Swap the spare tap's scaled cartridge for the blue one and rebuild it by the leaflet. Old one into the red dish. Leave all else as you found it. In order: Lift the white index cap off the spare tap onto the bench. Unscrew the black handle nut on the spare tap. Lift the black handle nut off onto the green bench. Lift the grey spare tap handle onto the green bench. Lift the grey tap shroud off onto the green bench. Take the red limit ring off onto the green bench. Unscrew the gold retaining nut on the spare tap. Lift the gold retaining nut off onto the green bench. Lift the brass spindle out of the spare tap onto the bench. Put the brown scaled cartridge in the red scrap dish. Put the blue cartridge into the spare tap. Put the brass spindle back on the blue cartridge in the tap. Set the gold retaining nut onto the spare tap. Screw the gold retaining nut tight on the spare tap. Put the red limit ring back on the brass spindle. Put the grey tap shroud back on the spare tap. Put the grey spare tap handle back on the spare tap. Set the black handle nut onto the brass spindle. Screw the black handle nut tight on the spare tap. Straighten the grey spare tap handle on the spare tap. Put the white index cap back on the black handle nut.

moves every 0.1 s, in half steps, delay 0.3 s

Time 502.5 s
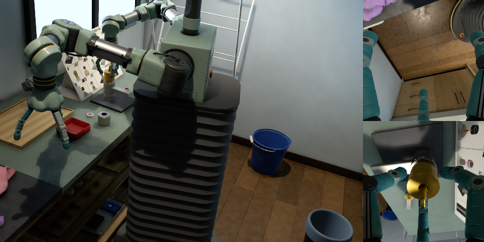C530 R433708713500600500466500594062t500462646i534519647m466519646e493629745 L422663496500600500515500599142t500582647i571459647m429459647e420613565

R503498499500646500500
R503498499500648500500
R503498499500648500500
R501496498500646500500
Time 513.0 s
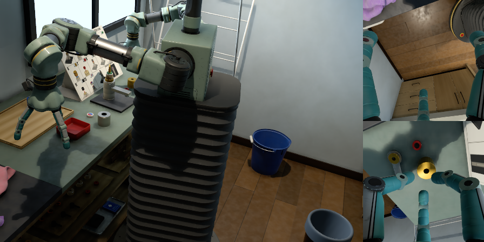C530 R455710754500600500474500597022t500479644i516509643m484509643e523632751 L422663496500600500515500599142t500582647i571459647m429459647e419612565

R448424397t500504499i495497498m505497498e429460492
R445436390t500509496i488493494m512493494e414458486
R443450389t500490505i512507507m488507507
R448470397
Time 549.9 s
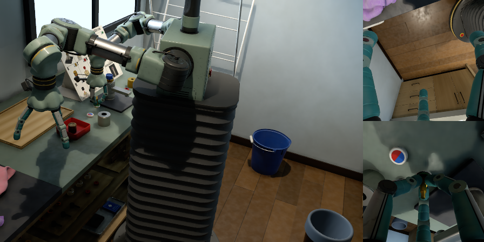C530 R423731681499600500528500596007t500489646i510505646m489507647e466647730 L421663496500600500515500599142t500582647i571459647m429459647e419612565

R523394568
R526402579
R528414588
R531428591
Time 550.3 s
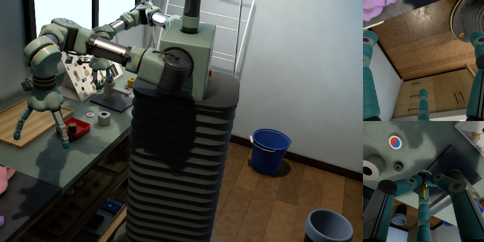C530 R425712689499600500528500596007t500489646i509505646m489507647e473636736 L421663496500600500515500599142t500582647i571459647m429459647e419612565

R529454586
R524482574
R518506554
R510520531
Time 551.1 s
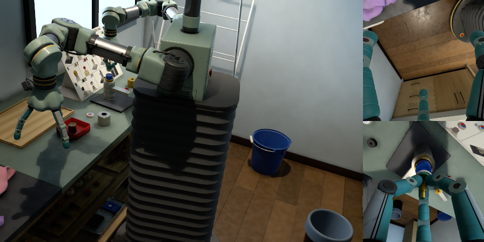C530 R433698714499600500528500596007t500489646i510505646m489507647e494627747 L421663497500600500515500599142t500582647i571459647m429459647e419612565

hold
R502506497
R503514495
R503520495
R502516497t500512494i486493491m515489490
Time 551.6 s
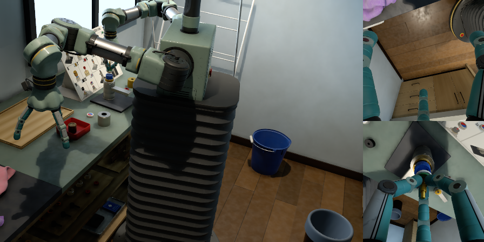C530 R432700714500600500528500596007t500489646i510505646m489507647e494628747 L421663496500600500515500599142t500582647i571459647m429459647e419612565

R502508497500500500500t500504498i495497497m505496497
Rt500499500i501500500m499500500
Rt500498500i502501500m498501500
Rt500497500i503502500m498502500
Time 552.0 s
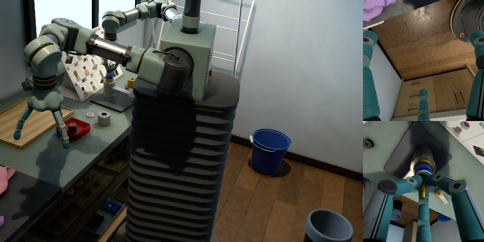C530 R433703714500600500528500596007t500489646i510505646m489507647e494629747 L421663497500600500515500599142t500582647i571459647m429459647e419612565

Rt500496500i503502500m497502500
Rt500492500i507504500m494504500
Rm495502500
hold
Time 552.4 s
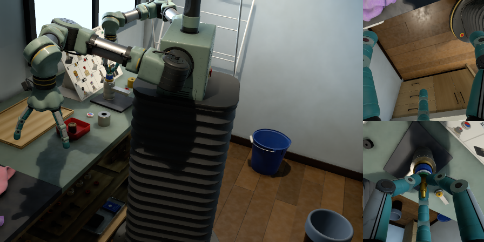C530 R433704713500600500528500596013t500486647i512507646m487508647e493630747 L421663496500600500515500599142t500582647i571459647m429459647e419612565

hold
R503482499
R503464499t500496500i504502500m497502500
R504440498t500488500i511506500m489506500
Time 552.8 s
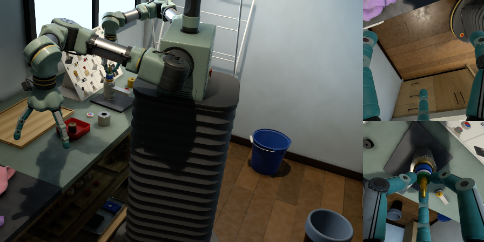C530 R433704713500600500528500596026t500479647i518510646m482511647e493630747 L421663496500600500515500599142t500582647i571459647m429459647e419612565

R504426500500498500500t500483500i515509500m485509500
R512426516500494500500
R522438538500488500500t500493500
R537462568500484500500
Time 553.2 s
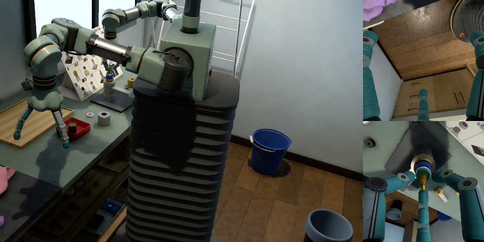C530 R433700714500600500528500596031t500476647i520511646m480512647e494628747 L421663497500600500515500599142t500582647i571459647m429459647e419612565

R551484592500480500500
R559508606500478500500
R562524609501476498500
R558542607501474498500
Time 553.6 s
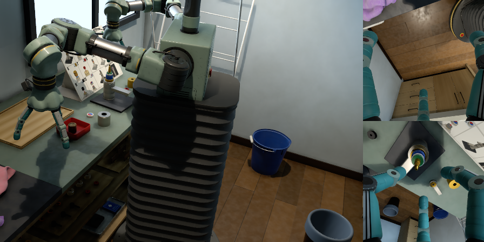C530 R436688719500600500522500597063t500461647i534520646m466520647e501624749 L421663496500600500515500599142t500582647i571459647m429459647e419612565

R555556601503474499500
R552570594502472501500
R546580584502472501500
R542592572500474500500
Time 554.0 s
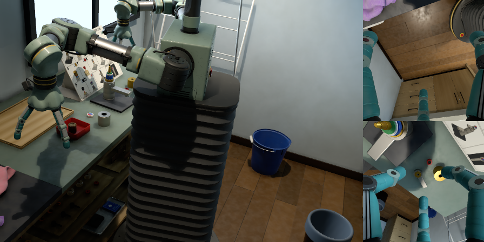C530 R446692738500600499508501600063t500460647i534520646m466520647e515628751 L422662497500600500515500599142t500582647i571459647m429459647e419612565

R534600557500476500500
R525596540502476501500
R516586525502478501500
R507566511502480501500e474504501
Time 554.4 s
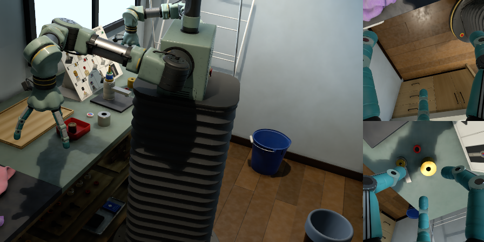C530 R454706754500600500492500600063t500460647i534520646m466520647e523632752 L421663497500600500515500599142t500582647i571459647m429459647e419612565

R502548504502484501500
R501524498
hold
hold
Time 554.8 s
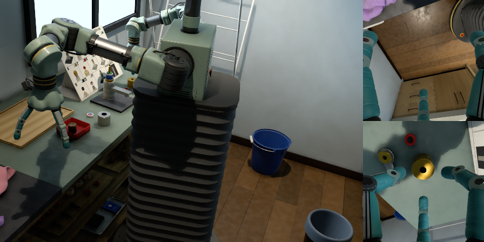C530 R457722761500600500478500598063t500460647i534520646m466520647e521634752 L421663497500600500515500599142t500582647i571459647m429459647e419612565

R503496499500500500500
R501496498
hold
hold
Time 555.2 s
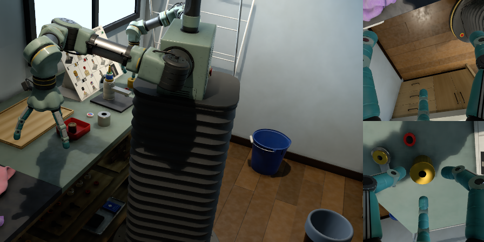C530 R457726761500600500474500597063t500460647i534520646m466520647e520634752 L421663496500600500515500599142t500582647i571459647m429459647e419612565

hold
hold
R502494497
hold
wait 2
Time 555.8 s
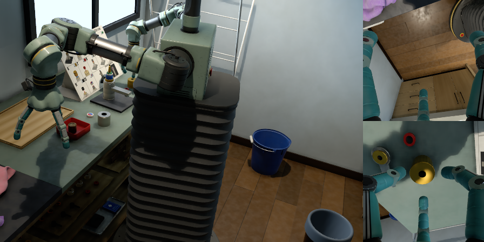C530 R457726761500600500474500597063t500460647i534520646m466520647e520634752 L421663497500600500515500599142t500582647i571459647m429459647e419612565

R503510499
R504526498
R505544499
R505550496
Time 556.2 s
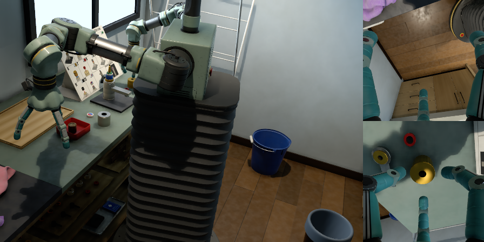C530 R457726761500600500474500597063t500460647i534520646m466520647e520634752 L421663497500600500515500599142t500582647i571459647m429459647e419612565

R504546498
R504534498t500505500i497498501m504497500
R501518498i496498501m505497500
R503506499500502500500t500505500i496498500m505497500
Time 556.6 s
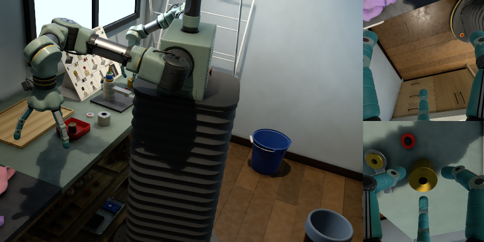C530 R458734761500600500474500597063t500460647i534520646m466520647e517636751 L421663497500600500515500599142t500582647i571459647m429459647e419612565

Rt500505500i495497500m505497500
R502496497500500500500t500505500i495497500m505497500
Rt500505500i495497500m505497500
Rt500500499i495497500m501500500
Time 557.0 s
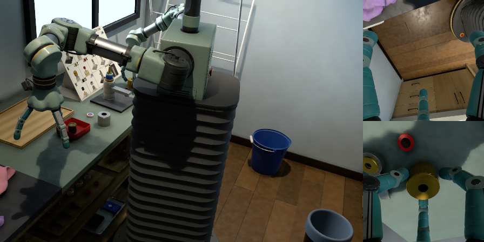C530 R458738761500600500474500597053t500466647i531518647m471517647e515637751 L421663497500600500515500599142t500582647i571459647m429459647e419612565

Rt500508497i490494496m511494496
R501496498t500522491i474485486m528484485
Rt500534483i461477472m541476471
R501492498t500537480i458476468m543475467
R501480498500498500500
R502462497502496501500i459477469
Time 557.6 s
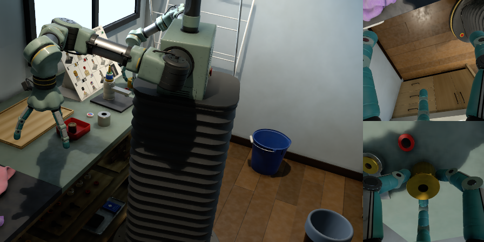C530 R458738761500600500474500597045t500469646i526515647m474515647e515637751 L421663497500600500515500599142t500582647i571459647m429459647e419612565

R500440496501488503500i459476469m542474467
R499420490500480500500t500535481
R492400482500472500500
R486388469500466500500
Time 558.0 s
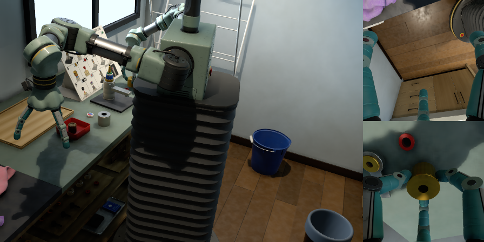C530 R458735761500600500473500596043t500471646i525515646m474516646e516637751 L421663497500600500515500599142t500582647i571459647m429459647e419612565

R477384455500462500500
R471386442500460500500
R465390432501456498500
R462398425501454498500
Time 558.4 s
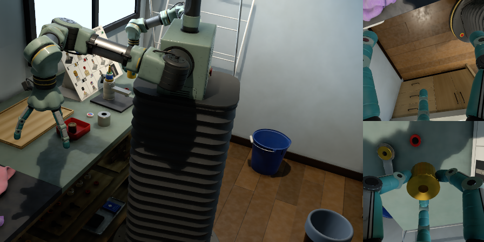C530 R457723759500600500462500592043t500471646i525515646m474516646e522634752 L422663497500600500515500599142t500582647i571459647m429459647e419612565

R460406417500452500500e451468497 Le501502503
R457414413498452499500
R454420407500454500500
R452426403500454500500m541473467
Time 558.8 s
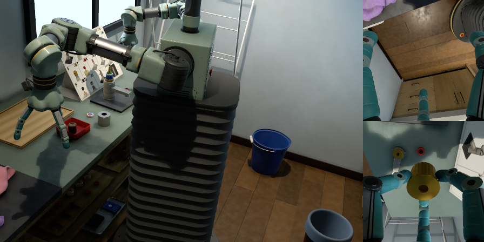C530 R451701748500600501437499578043t500471646i525515646m474516646e521630752 L421663497500600500515500599142t500582647i571459647m429459647e419612565

R449438399500456500500
R453454401498456499500
R458476412500460500500
R467496428500464500500
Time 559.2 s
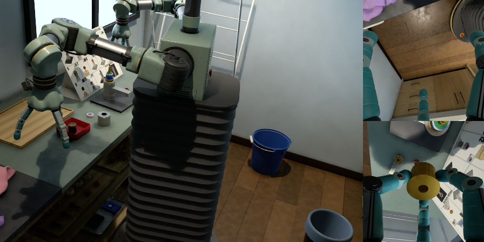C530 R442687732499600500417499556043t500470646i525515646m474516646e511624751 L421663497500600500515500599142t500582647i571459647m429459647e419612565

R478512453500468500500
R490518473500472500500
R497514489
hold
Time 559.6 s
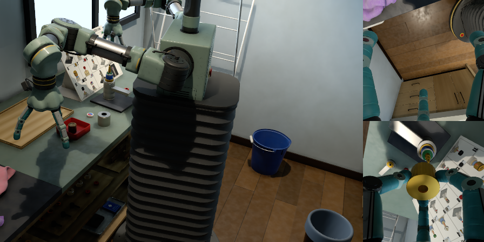C530 R434683716500600501406500534043t500470646i525515646m474515646e498619747 L421663496500600500515500599142t500582647i571459647m429459647e419612565

hold
hold
R504510498
R505530496
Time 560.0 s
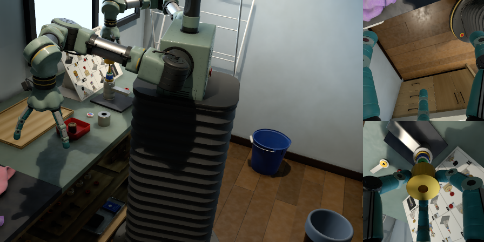C530 R433686713500600500402500522043t500470646i525515646m474515646e495620746 L421663497500600500515500599142t500582647i571459647m429459647e419612565

R506558494
R507576492
R506578494
R505568496
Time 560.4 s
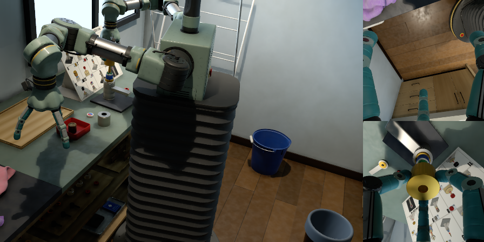C530 R433688713500600500402500522043t500470646i525515646m474515646e495621746 L421663496500600500515500599142t500582647i571459647m429459647e419612565

R501548498
R503530499
R503512499
R504502498
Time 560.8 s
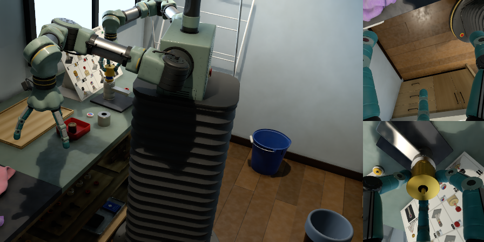C530 R433703712500600500402500522043t500470646i524515646m474515646e493626746 L421663497500600500515500599142t500582647i571459647m429459647e419612565

hold
hold
hold
R503494499
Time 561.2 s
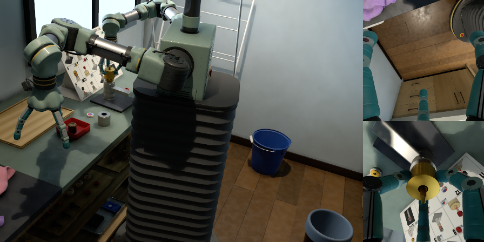C530 R433706712500600501402500522043t500470646i524515646m474515646e493628746 L421663496500600500515500599142t500582647i571459647m429459647e419612565

R503488499
Ri460476470m541472467
R500490500
R501496498
R501502498
hold
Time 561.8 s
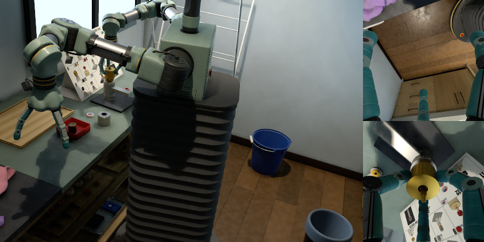C530 R433705713500600500402500522043t500470646i524515646m474515646e493628746 L421663497500600500515500599142t500582647i571459647m429459647e419612565

R503502499
hold
R503500499
hold
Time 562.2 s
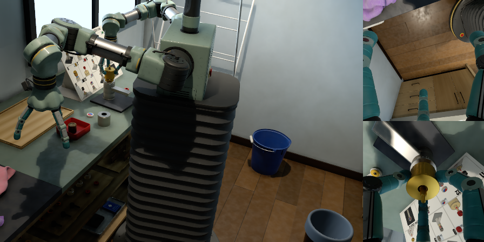C530 R433706713500600500402500522043t500470646i524515646m473514646e493628746 L421663497500600500515500599142t500582647i571459647m429459647e419612565

hold
R503494499
R503488499
hold
R501490498
R501498498i462475471m542474467
R501502498
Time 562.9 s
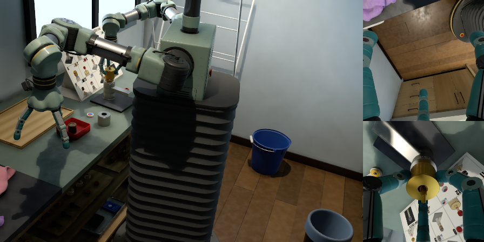C530 R433705713500600500402500522043t500470646i524515646m473514646e493628746 L421663496500600500515500599142t500582647i571459647m429459647e419612565

R501504498
hold
hold
R504498498i461476471m542473466
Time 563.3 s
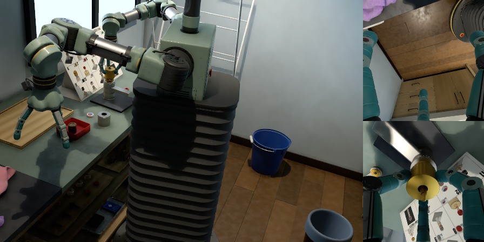C530 R433705713500600500402500522043t500470646i525514646m474515646e493628746 L421663497500600500515500599142t500582647i571459647m429459647e419612565

hold
hold
hold
R501504498e490498497
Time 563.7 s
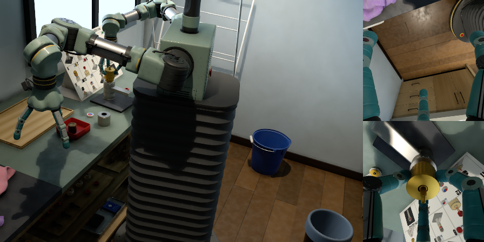C530 R433706713500600500402500522043t500470646i525514646m474515646e493628746 L421663497500600500515500599142t500582647i571459647m429459647e419612565

R501510498e487502495
R501510498500504500500e489502496
R501506498500518500500e490506497
R504498498498558499500
R504496498500600500500
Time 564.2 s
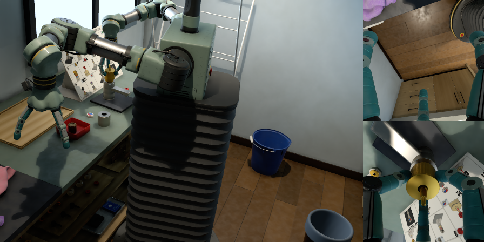C530 R433707713500600500402500522043t500470646i525514646m474515646e493628746 L421663497500600500515500599142t500582647i571459647m429459647e419612565

R504496498499630502500
R502496497500642500500
R502496497499644502500
R502496497500644500500
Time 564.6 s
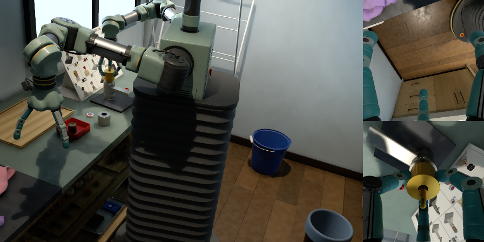C530 R433708713500600500413500549043t500470646i525514646m474515646e492629746 L421663497500600500515500599142t500582647i571459647m429459647e419612565

R503496495502644501500
R503496495500644500500e496508500
R502496497500644500500t499535481i461477472m541472466
R502496497500642500500
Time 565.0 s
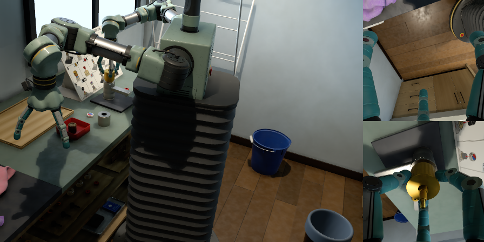C530 R433708713500600500480500598043t500470646i525514646m474515646e493632747 L421663497500600500515500599142t500582647i571459647m429459647e419612565

R502496497500642500500
R502496497502642501500
R502496497502644501500
R502496497500644500500
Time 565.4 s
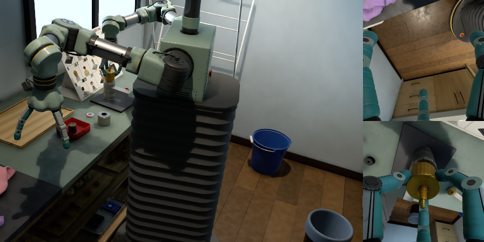C530 R433708714500600500563500578043t500470646i525514646m474515646e494634747 L422663497500600500515500599142t500582647i571459647m429459647e419613565

R502496497500644500500
R502496497500644500500
R502496497500644500500
R500496496500644500500t499535481i461478472m542471465
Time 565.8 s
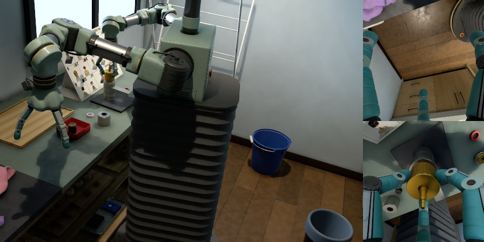C530 R433708714500600500600500502043t500470646i525514646m474515646e494637747 L421663497500600500515500599142t500582647i571459647m429459647e419613565

R502496497500644500500
R502496497500642500500e493510496
R502496497500642500500t499535481m541472466
R502496497500634500500t499528487i469482482m534478478
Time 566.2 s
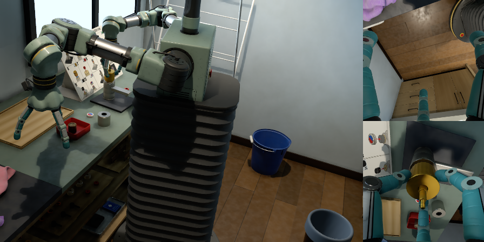C530 R433708713500600500566500425043t500470646i525514646m474515646e495641747 L421663497500600500515500599142t500582647i571459647m429459647e419613565

R500496496500594500500t500510497i489493496m513491495
R501494494500538500500t500499500i501500500m499500500
R501494494500464500500t500498500i501501500m498501500
R503494495500406500500t500498500i502502500m498501500
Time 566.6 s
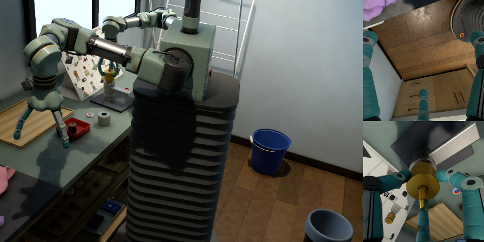C530 R433708713500600500486500401043t500470646i525514646m474515646e495643747 L421663497500600500515500599142t500582647i571459647m429459647e419613565

R503496495500370500500t500498500i503502500m497502500
R502496497500358500500t500493500i508505500m494504500
R502498497500356500500t500492500i507504500
R501498498500356500500t500495500
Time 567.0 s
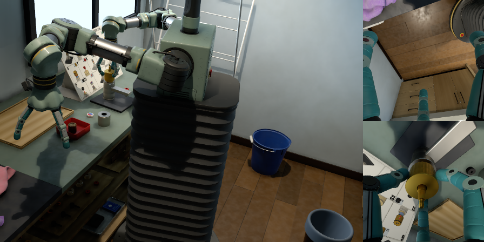C530 R433708713500600500490500401049t500466646i527516646m472516647e495643747 L421663497500600500515500599142t500582647i571459647m429459647e419613565

R503498499500356500500t500499500
R503496499502356501500t500502500
R504496498502356501500
R501496498500356500500e489476498
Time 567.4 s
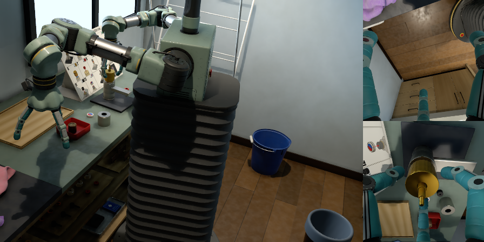C530 R433708712500600500569500428064t500458646i534520647m466520647e495640747 L421663496500600500515500599142t500582647i571459647m429459647e419613565

R501498498500356500500
R501496498500356500500
R502496497500356500500
R502496497500356500500
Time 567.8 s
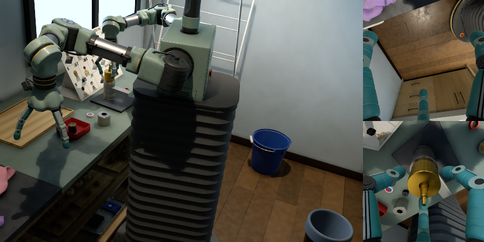C530 R433708713500600500600500497064t500460647i535520647m466520647e494637747 L421663497500600500515500599142t500582647i571459647m429459647e419613565

R501498498500356500500
R501498498500356500500
R503498499500356500500
R503496499500356500500
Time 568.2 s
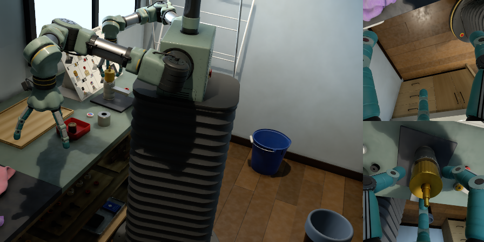C530 R433708712500600500558500582064t500460647i535520647m466520647e493634747 L421663496500600500515500599142t500582647i571459647m429459647e419613565

R503496499500356500500
R501496498500356500500
R501496498500356500500e489482496
R501496498500364500500t500504500i496498500m504498500
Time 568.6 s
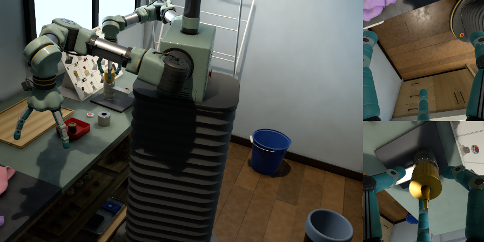C530 R433708713500600500474500597064t500460647i535520647m466520647e493632747 L421663496500600500515500599142t500582647i571459647m429459647e419613565

R503496499500404500500t500505500m504497500
R501498498500450500500t500505500i496497500m504497500
R504498498500484500500t500505500i496497500m504497500
Rt500505500i496497500m505498500
